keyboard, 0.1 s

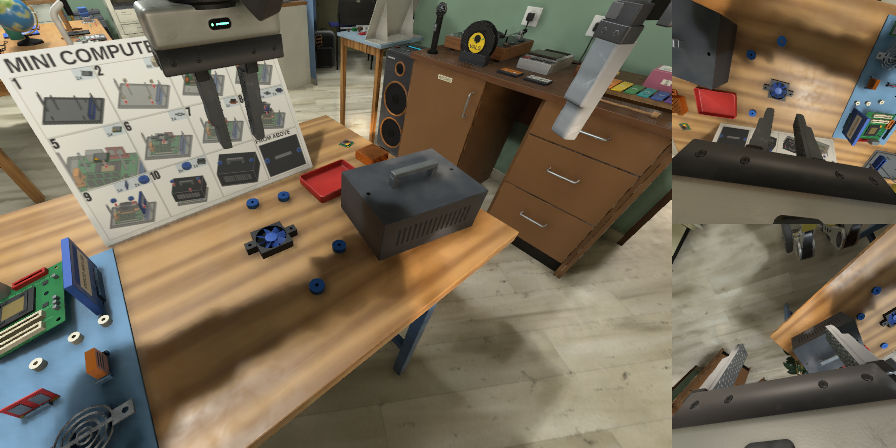R 264 112 246, 0 100 0, -100 0 -10, 110. L -111 155 309, 0 100 0, -84 0 -55, 28. Base. Head -6 45. Camera 371, 0 70 71, 100 0 0

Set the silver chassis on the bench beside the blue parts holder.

L> a21 f3 s2 q7 x1
